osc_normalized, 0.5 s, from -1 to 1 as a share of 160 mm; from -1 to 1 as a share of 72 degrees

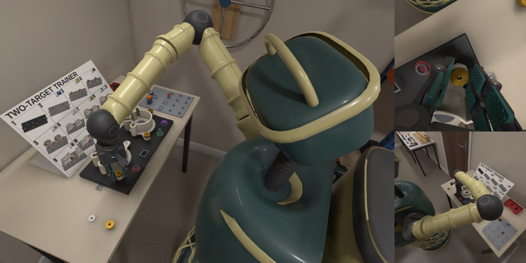R 518 72 78, 0 0 -100, 51 86 0, 30. Base. Camera 101 324 737, 31 -64 -70, -85 -51 9

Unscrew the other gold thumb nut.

[-0.003, 0.001, 0.002, 0.002, 0.002, -0.756, 0.46, 0.000, 0.000, 0.000]
